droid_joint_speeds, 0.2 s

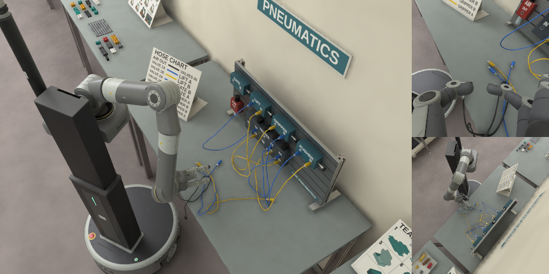R joints 87 65 -28 109 -83 -91 101, 86 -389 86, 75 17 -64, 37 -91 19, 25, tips 0 -26 158, 30 125 157, 0 23 160, -30 125 157. Torso joints 953. Base. Camera -719 -960 1515, 57 31 -76, 46 -89 -2

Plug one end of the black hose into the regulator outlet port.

[0.00, 0.29, -0.16, -0.32, -0.29, -0.03, -0.05, 0.93, 0.000, 0.013, -0.010, 0.000, -0.008, 0.007, 0.000, -0.038, -0.017, 0.000, -0.012, 0.014, 0.000, 0.000, 0.000, 0.00]
